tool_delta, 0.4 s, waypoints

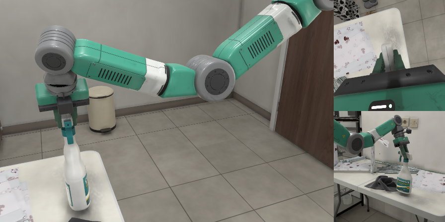R -254 346 705, -15 91 40, 93 -1 36, 24. Base. Camera 1351, 0 41 91, 100 0 0

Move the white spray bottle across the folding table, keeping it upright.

R537500510500500500476 B500500500
